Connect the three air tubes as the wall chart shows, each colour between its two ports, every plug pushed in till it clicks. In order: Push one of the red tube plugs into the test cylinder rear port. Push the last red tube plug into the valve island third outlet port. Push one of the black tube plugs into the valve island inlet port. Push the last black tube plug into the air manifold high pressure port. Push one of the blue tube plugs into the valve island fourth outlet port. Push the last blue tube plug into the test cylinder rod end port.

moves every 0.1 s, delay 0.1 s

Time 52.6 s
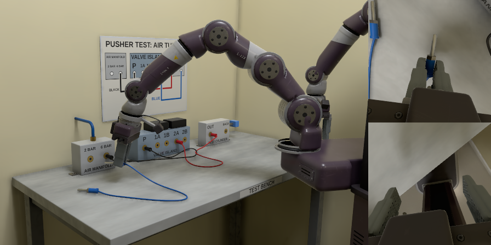C511 R616580591500600500597500523094e652470563 L453587532476597506527501596014e525490526

L533492539501508500500
L533494540500508500500
L533495541500508499500
L533496541501509499500
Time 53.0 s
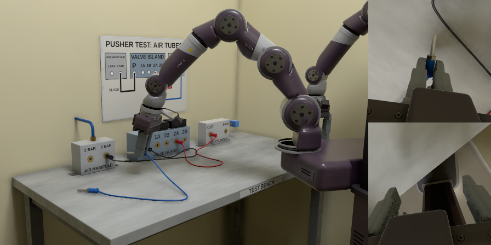C511 R616580591500600501597500523094e652470563 L467584549476597509538501592014e534483533

L533497541501509500500
L532499540501508500500
L532500541501508499500
L532500542501508499500
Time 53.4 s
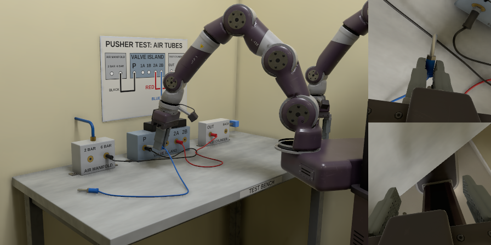C511 R616580591500600501597500523094e652470563 L481583566477597512549501587014e541479540

L532500542501508500500
L532500541501508500500
L532500541501508499500
L532500541501509499500
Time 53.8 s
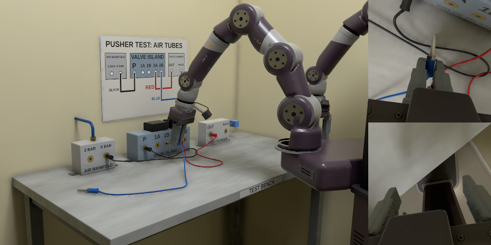C511 R616580591500600501597500523094e652470563 L494583584479597514559501581014e548478548

L532500542501509500500
L531502541501508500500
L529504541501507500500
L520508534501506499500
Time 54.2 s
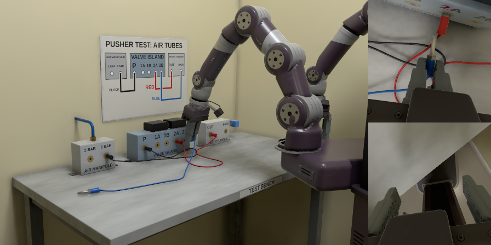C511 R616580591500600501597500523094e652470563 L505584599481597517567501574014e553478556

L505513523
L498514513
hold
hold
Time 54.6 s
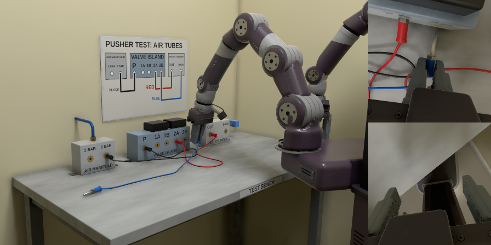C511 R616580591500600500597500523094e652470563 L511589612483597518572500569014e552483563

hold
hold
hold
L500499500
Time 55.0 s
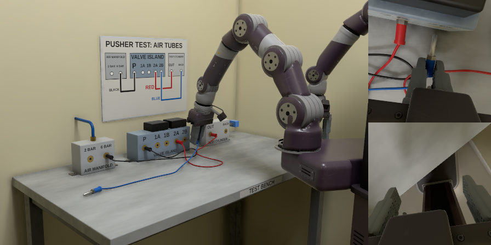C511 R616580591500600500597500523094e652470563 L511589612483597519572499569014e552483563

L499499501500501501500
L498499502
L497499503
L497499503
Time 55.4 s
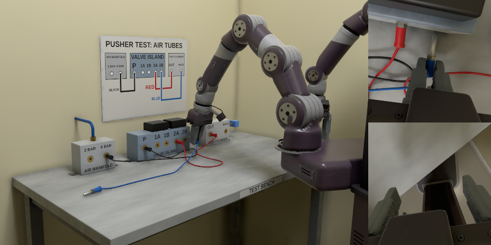C511 R616580591500600500597500523094e652470563 L510590613482597519573500569014e551484564

L497499503
L497498503
L496498504500500501500
L498500503
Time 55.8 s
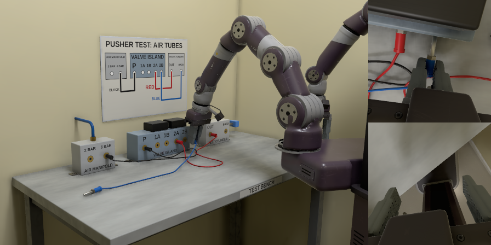C511 R616580591500600501597500523094e652470563 L508589614482597519573500569014e550485564

hold
L501499499
hold
L500499500
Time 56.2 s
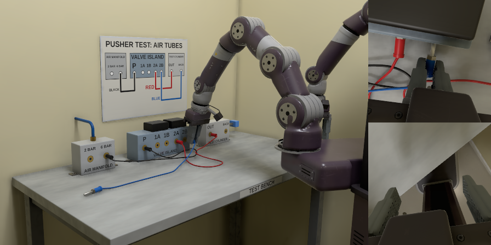C511 R616580591500600500597500523094e652470563 L508590615482597518573501569014e550485565

L497499504
L493499508
L491499510
L490499511
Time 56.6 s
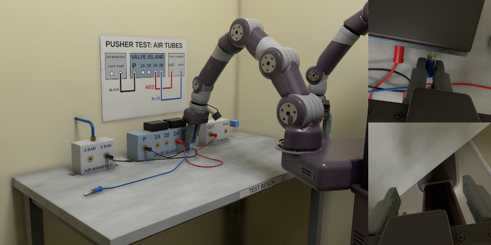C511 R616580591500600501597500523094e652470563 L506590617482597518573501569014e549486566

L490499511
L489499512
hold
L496499505
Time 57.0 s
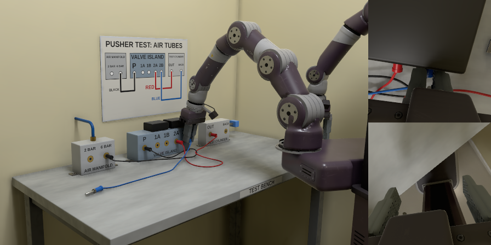C511 R616580590500600501597500523094e652470563 L504590619483597517573501569014e547489568

L501499500
L504499496
L505499495
L505498496
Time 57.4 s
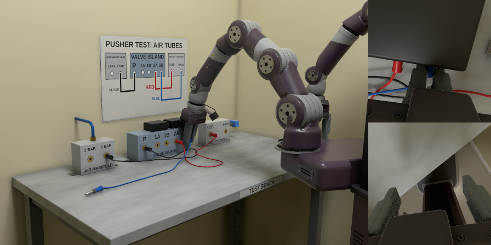C511 R616580591500600500597500523094e652470563 L504590619481596519573501569014e548488567

hold
hold
L504498497499500499514
hold
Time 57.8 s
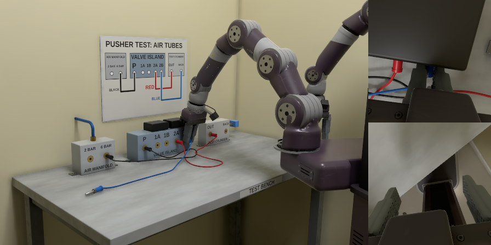C511 R616580591500600500597500523094e652470563 L504590619481596519573501569014e548487567

L502496499
L501495499
L503487493500499500500
L504479484501497500500
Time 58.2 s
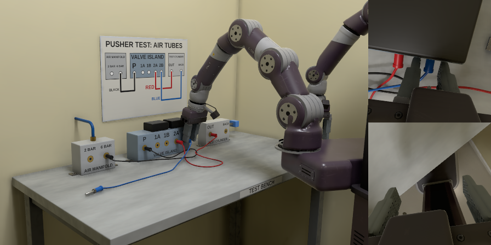C511 R616580591500600500597500523094e652470563 L505588618482597518572501569028e549487567

L496482472500491500500
L485490464500485500503
L478497461500483500500
L476501461500482501500
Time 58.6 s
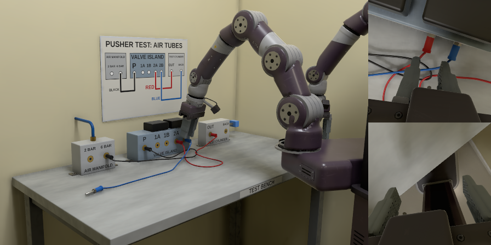C511 R616580591500600500597500523094e652470563 L501582606479597516561500579031e550481559

L476502461500482501500
L476501460499482501500
L476501460499482500500
L476501461500482501500
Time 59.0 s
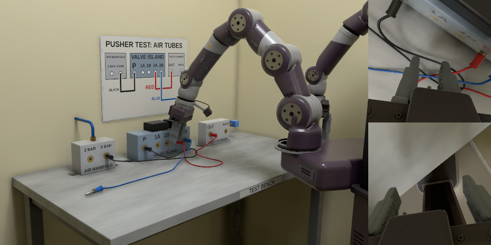C511 R616580591500600500597500523094e652470563 L491583591476596511541500591031e547480553

L477501461500481501500
L477501460499481501500
L477501461499482501500
L477501461499482501500
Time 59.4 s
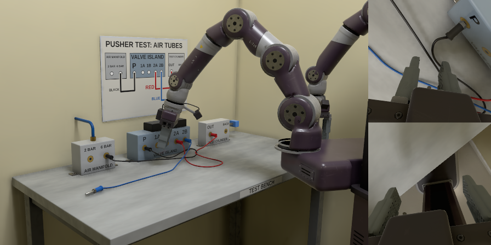C511 R616580591500600500597500523094e652470563 L480584573473596503511500599031e542481547

L476501461499482501500
L476501460500482501500
L477501460500482501500
L477501460499482501500
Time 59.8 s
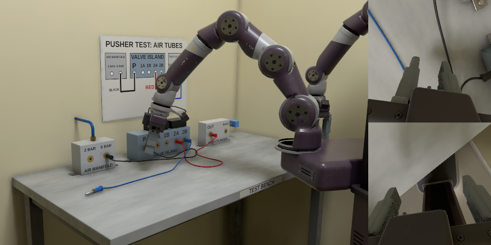C511 R616580591500600500597500523094e652470563 L469585556473596496485500599031e536483541

L476501461499482501500
L477501461499482501500
L477501461499481501500
L477501461499481501500
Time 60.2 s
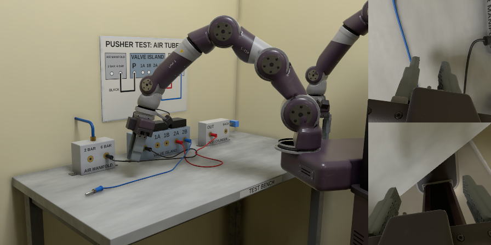C511 R616580591500600500597500523094e652470563 L459586540475596489459500591031e529487536

L477501461499482501500
L477501461499482501500
L478501462500483501500
L480501464500484501500
